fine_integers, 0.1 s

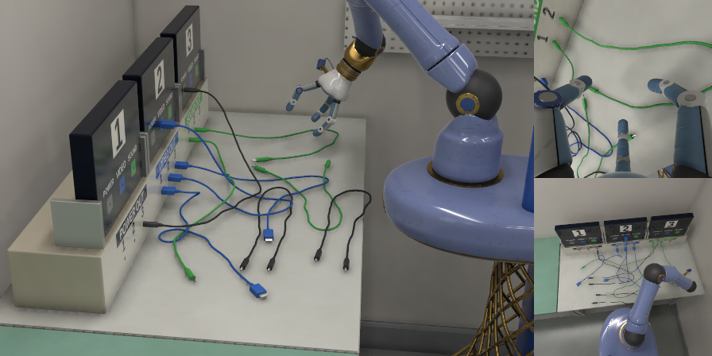R 418 -348 885, 58 2 -81, -81 -11 -58, 88, tips 0 -57 147, 41 24 147, -44 26 147. Base. Camera 300 1646 1645, 10 -90 -42, -99 -12 1
41754,-34793,88548,-19756,17598,-6116,8803,0,-5692,14709,4143,2384,14657,-4443,2571,14711,0,0,0

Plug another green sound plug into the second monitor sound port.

45165,-30488,88103,-20838,16335,-5250,6911,0,-4892,14709,3143,1784,13757,-3443,1971,14211,2,8,-4
